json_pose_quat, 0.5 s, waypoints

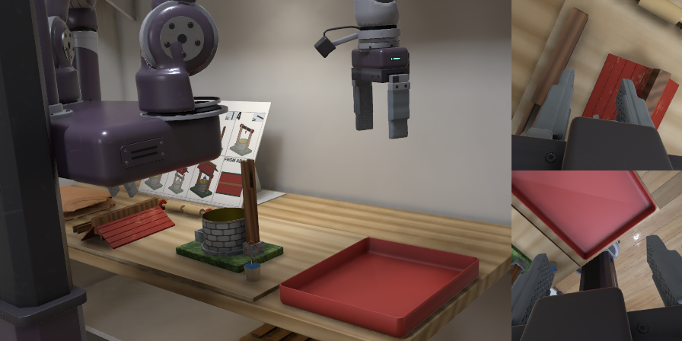R 311 -371 295, 0 0 -100, -49 -87 0, 94. L 336 366 96, 40 11 -91, 28 -96 1, 44. Base. Camera -570 -892 460, 72 65 -22, 66 -75 -7
{"right": {"position": [0.311, -0.371, 0.295], "rotation": [0.001, 0.967, -0.253, -0.001], "gripper": 0.094}, "left": {"position": [0.336, 0.366, 0.096], "rotation": [0.026, -0.967, -0.140, -0.213], "gripper": 0.044}, "base": [0.000, 0.000, 0.000]}

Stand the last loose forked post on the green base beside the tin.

{"right": {"position": [0.312, -0.370, 0.295]}, "left": {"position": [0.343, 0.422, 0.072], "rotation": [0.002, -0.935, -0.007, -0.353]}}
